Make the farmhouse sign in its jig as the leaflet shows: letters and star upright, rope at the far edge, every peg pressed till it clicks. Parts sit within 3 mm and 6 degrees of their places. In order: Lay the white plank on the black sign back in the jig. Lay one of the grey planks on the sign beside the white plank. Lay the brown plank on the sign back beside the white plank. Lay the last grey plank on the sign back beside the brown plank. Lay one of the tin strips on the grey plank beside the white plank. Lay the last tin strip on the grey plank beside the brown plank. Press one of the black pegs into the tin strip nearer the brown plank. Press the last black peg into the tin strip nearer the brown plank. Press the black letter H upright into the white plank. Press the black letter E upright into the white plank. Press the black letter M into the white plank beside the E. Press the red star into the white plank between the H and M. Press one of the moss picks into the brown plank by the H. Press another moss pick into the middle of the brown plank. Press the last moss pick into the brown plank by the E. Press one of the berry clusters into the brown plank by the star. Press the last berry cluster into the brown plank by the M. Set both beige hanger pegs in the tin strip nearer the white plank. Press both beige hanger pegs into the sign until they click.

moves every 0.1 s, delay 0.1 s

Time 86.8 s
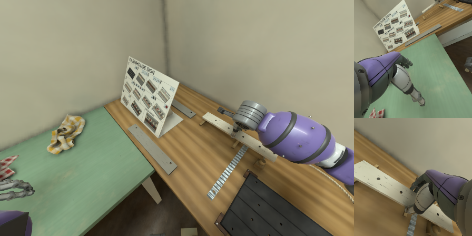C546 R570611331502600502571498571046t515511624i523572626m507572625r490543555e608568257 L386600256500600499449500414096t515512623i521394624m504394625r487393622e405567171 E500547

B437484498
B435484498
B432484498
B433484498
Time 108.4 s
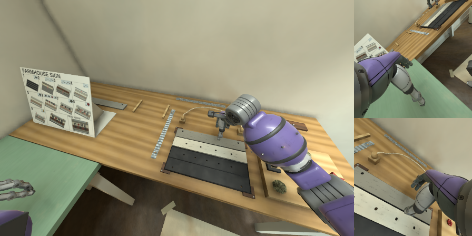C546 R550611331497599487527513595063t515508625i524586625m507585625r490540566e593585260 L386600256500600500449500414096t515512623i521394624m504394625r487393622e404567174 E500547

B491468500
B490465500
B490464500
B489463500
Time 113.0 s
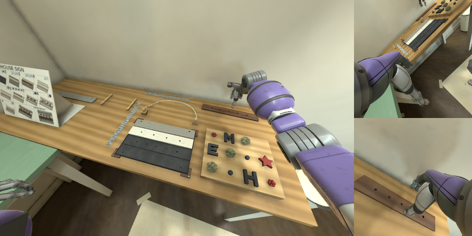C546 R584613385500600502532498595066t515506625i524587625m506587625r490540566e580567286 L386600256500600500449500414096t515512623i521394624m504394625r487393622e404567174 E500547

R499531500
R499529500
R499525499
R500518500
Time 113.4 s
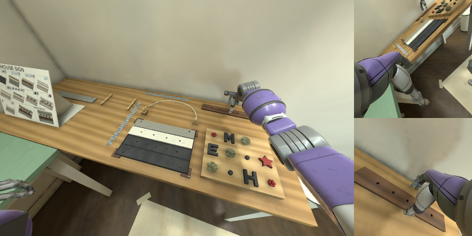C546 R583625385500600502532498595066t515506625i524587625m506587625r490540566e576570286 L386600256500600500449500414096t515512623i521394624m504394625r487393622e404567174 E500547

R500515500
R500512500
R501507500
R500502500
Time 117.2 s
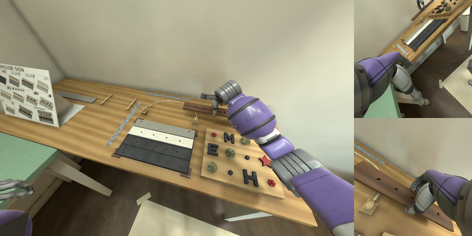C546 R546609363503600508530492595046t514511624i524572625m506572625r490543556e578583275 L386600256500600500449500414096t515512623i521394624m504394625r487393622e404567174 E500547

R452502473501499500500e482512497
R450502471501499500500e478513497
R451501472e476512498
R451502472501499499500e473511499
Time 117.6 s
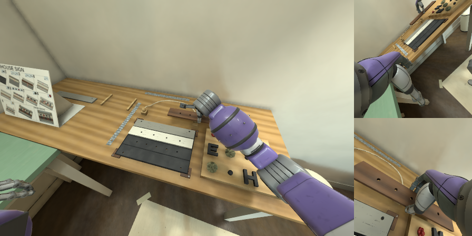C546 R526610352503599510529489595046t514511624i524572625m506572625r490543556e570588274 L386600256500600500449500414096t515512623i521394624m504394625r487393622e404567174 E500547

R451501472501499499500e472510499
R452501472501499500500e470508498
R452501472501499500500e468507498
R451502472501499499500e467506498
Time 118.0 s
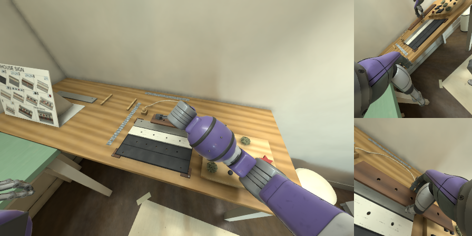C546 R505610340503599512528487595046t514511624i524572625m506572625r490543556e557592273 L386600257500600500449500414096t515512623i521394624m504394625r487393622e404567174 E500547

R452501472501499499500
R453501473501499500500
R454501473501499500500e466501496
R459501476e473495503
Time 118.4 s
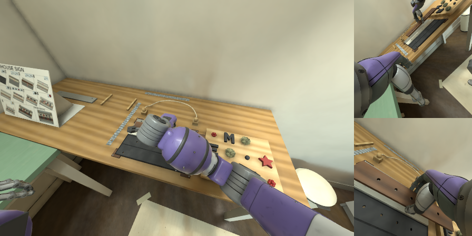C546 R485611328504599514526485595046t514511624i524572625m506572625r490543556e542593271 L386600256500600500449500414096t515512623i521394624m504394625r487393622e404567174 E500547

R468500482501499500500e482490509
R483500490e491493507
R495500497500500500500t504537491e497497503
hold
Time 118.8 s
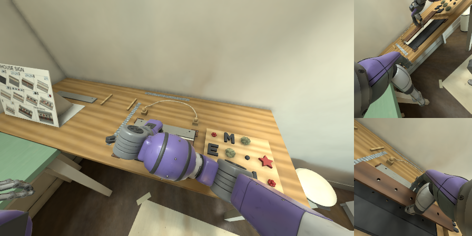C546 R476611323504599516526484595046t514511624i524572625m506572625r490543556e537591274 L386600256500600500449500414096t515512623i521394624m504394625r487393622e404567174 E500547

R500500500
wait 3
R500500499
hold
hold
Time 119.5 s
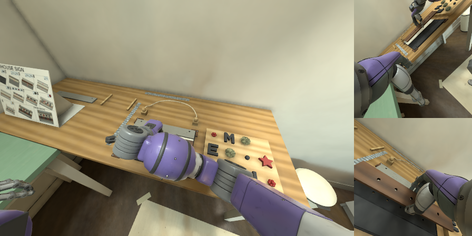C546 R476611323504599515526484595046t514511624i524572625m506572625r490543556e537591274 L386600256500600500449500414096t515512623i521394624m504394625r487393622e404567174 E500547

hold
R500509500e504499502
R499519500500501501500e507498504
R500523500t504537491m500484495e508497504
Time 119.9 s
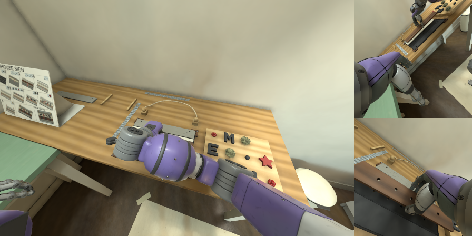C546 R476615323504599515526484595046t514511624i524572625m506572625r490543556e539590274 L386600256500600500449500414096t515512623i521394624m504394625r487393622e404567174 E500547

R500522500e507497504
R500517500500500501500e504499502
R500514500
R500511500
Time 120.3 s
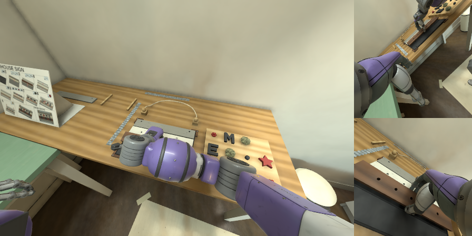C546 R476623323503599515527484595046t514511624i524572625m506572625r490543556e541590275 L386600256500600500449500414096t515512623i521394624m504394625r487393622e404567174 E500547

R500509500
R500505500
hold
hold
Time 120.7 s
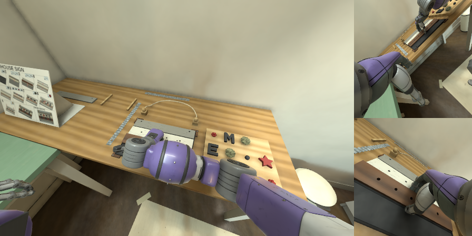C546 R476626323503599515527484595046t514511624i524572625m506572625r490543556e541591274 L386600256500600500449500414096t515512623i521394624m504394625r487393622e404567174 E500547

hold
R500500500t502519498i498491498m500491498
Rt501500500i500499500m500499500
Rt500499500i500501500m500501500
Rt500499500i500502500m500502500
Rt500499500i500502500m500503500
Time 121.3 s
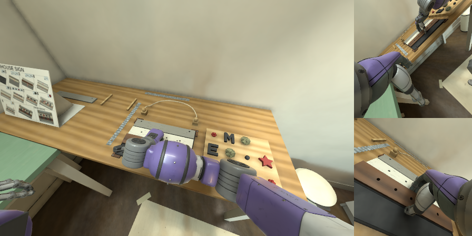C546 R476626323503599515527484595051t515508624i524574625m506574625r490543556e541591274 L386600256500600500449500414096t515512623i521394624m504394625r487393622e404567174 E500547

Rt500499500i500503500m500503500
Rt500495500i500510500m500510500r500499504
Rt500497500i500510500m500510500r500497506
Rt501500500r500497507
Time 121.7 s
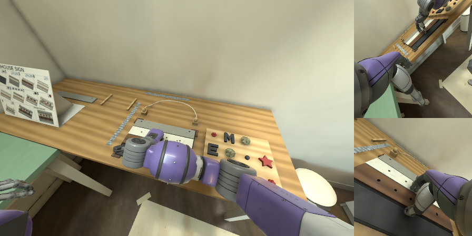C546 R476626323503599515527484595063t515505624i524583625m506583626r490541559e541591274 L386600256500600500449500414096t515512623i521394624m504394625r487393622e404567174 E500547

Rt500503500r500499505
R500497500r500500504
R500491500
R500485500
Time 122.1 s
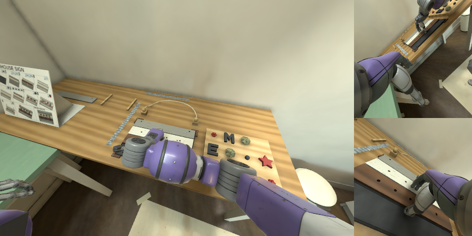C546 R476624323503599515527485595062t515508624i524585625m506585625r490540565e541591275 L386600256500600500449500414096t515512623i521394624m504394625r487393622e404567174 E500547

R500481500r500500501
R500477500i499500500
R500471500e497489512
R500476500e498487514
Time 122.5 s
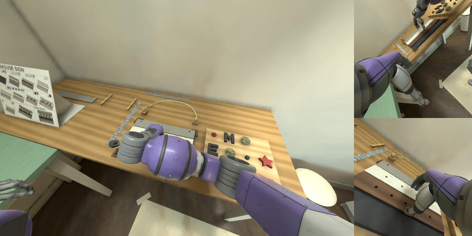C546 R476614323503599515527484595062t515508624i524585625m506585625r490540566e540588278 L386600256500600500449500414096t515512623i521394624m504394625r487393622e404567174 E500547

R500488500
R500497500
hold
hold
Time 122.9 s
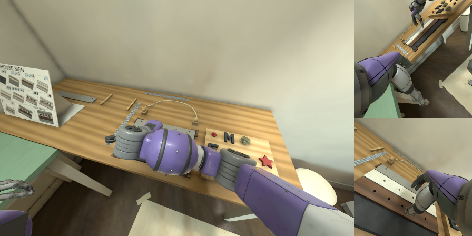C546 R476611323503599515527485595062t515508624i523585625m506585625r490540566e540586280 L386600256500600500449500414096t515512623i521394624m504394625r487393622e404567174 E500547

Ri500501500m500499500
Rt500495501i498507501m499488496
Rt500488500i495514500m498470481
Rt501483499i494517499m499464463
Rt500485498i494513498m501474461
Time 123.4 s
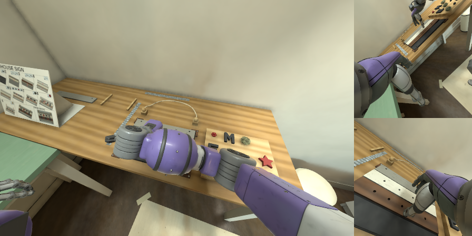C546 R476611323503599515527484595066t515497625i519599625m505555605r490540566e540586280 L386600256500600500449500414096t515512623i521394624m504394625r487393622e404567174 E500547

Rt500491498m501489474
hold
Rm501499493
hold
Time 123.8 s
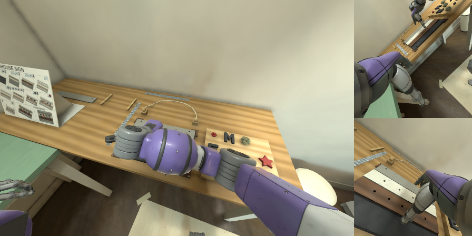C546 R476611323503599515527484595071t515488623i515604624m506544578r490540566e540586280 L386600256500600500449500414096t515512623i521394624m504394625r487393622e404567174 E500547

hold
Rm500500499 B502502501
B505505502
B508510504
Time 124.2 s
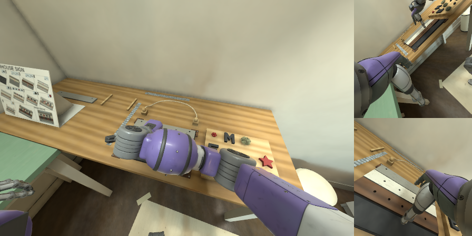C546 R476611323503599515527484595071t515488623i515604624m506544575r490540566e540586280 L386599256500600500449500414096t515512623i521394624m504394625r487393622e403567175 E500547

B512514506
B515517508
B518521510
B521524511
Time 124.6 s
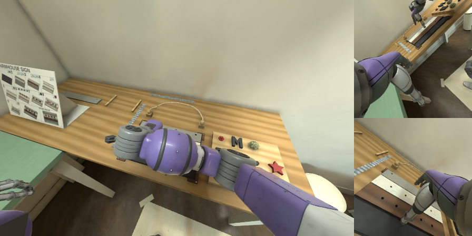C546 R476611323503599515527484595071t515488623i515604624m506544575r490540566e540586280 L386599256500600500449500414096t515512623i521394624m504394625r487393622e404567174 E500547

B524527512
B526530514
B528533515
B530535516
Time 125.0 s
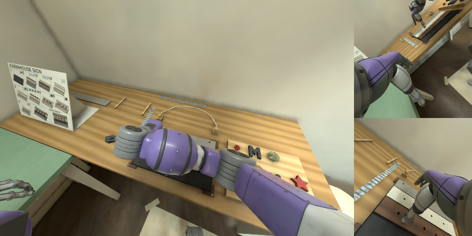C546 R476611323503599515527484595071t515488623i515604624m506544575r490540566e540586280 L386599256500600500449500414096t515512623i521394624m504394625r487393622e404567174 E500547

B532537517
B534538518
B535539518
B535540518
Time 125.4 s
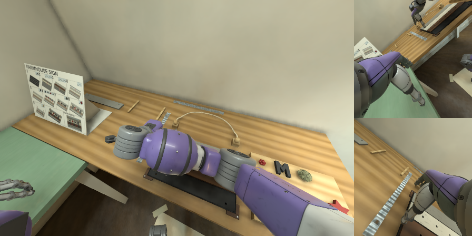C546 R476611323503599515527484595071t515488623i515604624m506544575r490540566e540586280 L386600256500600500449500414096t515512623i521394624m504394625r487393622e404567174 E500547

B534541518
B534540518
B534539518
B533538518
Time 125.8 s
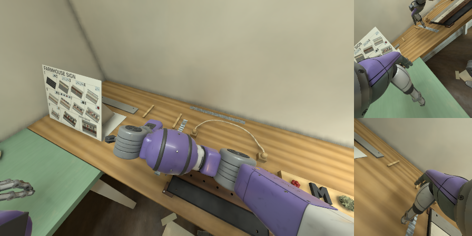C546 R476611323503599515527484595071t515488623i515604624m506544575r490540566e540586280 L386600256500600500449500414096t515512623i521394624m504394625r487393622e404567175 E500547

B531535516
B530534515
B527532515
B524529513
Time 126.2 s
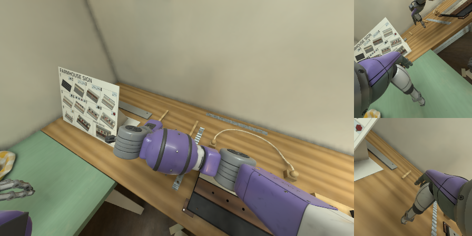C546 R476611323503599515527485595071t515488623i515604624m506544575r490540566e540586279 L386600256500600500449500414096t515512623i521394624m504394625r487393622e404567174 E500547

B523526512
B520522510
R501500500 B517519509
B514516507
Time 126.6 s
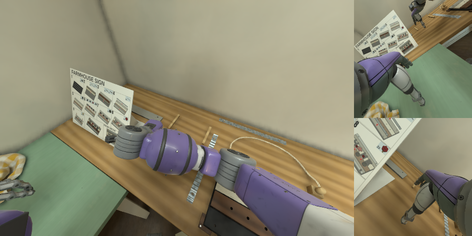C546 R476611323503599515527485595071t515488623i515604624m506544575r490540566e540586279 L386600256500600500449500414096t515512623i521394624m504394625r487393622e404567174 E500547

B510511505
B506507504
B503504502
hold
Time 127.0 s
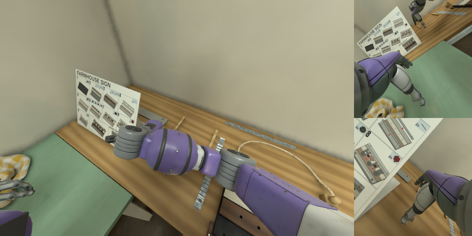C546 R476611323503599515527485595071t515488623i515604624m506544575r490540566e540586279 L386600256500600500449500414096t515512623i521394624m504394625r487393622e404567174 E500547

hold
hold
hold
R504501507500501504500t500510502i500496501
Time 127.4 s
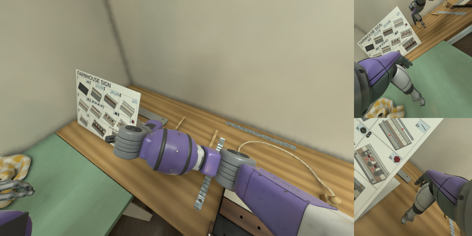C546 R476611323503599515527484595071t515488623i515604624m506544575r490540566e540586280 L386600256500600500449500414096t515512623i521394624m504394625r487393622e404567174 E500547

R507502515500502509500t500516502i500490501
R508503523501503513500t500516501i500488500
R506503527502504516500t500510500i500491499
R506503530503505517500t500504500i500498500
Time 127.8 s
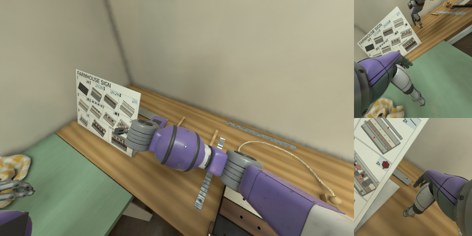C546 R478612332486598517533489594047t515505624i515590625m506544575r490540566e546588278 L386600256500600500449500414096t515512623i521394624m504394625r487393622e404567174 E500547

R506503530503504517500t500503500i500498500e516503497
R505503531504504517500t500501500i500497500e515502498
R506504531504505517500
R506504531505505517500t500499500
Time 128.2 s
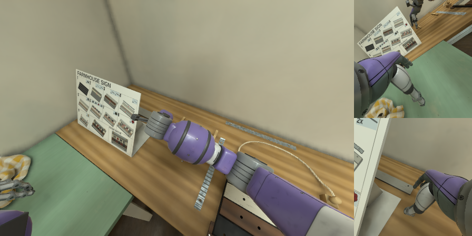C546 R479613345464591523542494591044t515507624i515588625m506544575r490540566e552589277 L386600256500600500449500414096t515512623i521394624m504394625r487393622e404567174 E500547

R505504530505504517500
R505505530505504517500
R505504528505504515500
R504504525505504513500e503501498
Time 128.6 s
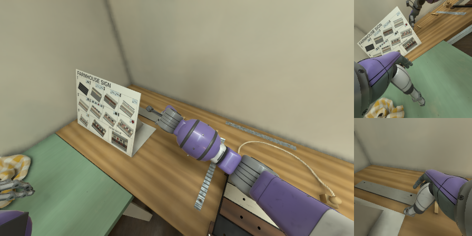C546 R481614358446578531548498588044t515506624i515587625m506544575r490540566e554590275 L386599256500600500449500414096t515512623i521394624m504394625r487393622e404567174 E500547

R503503519505503511500
R502502511503502507500
hold
hold
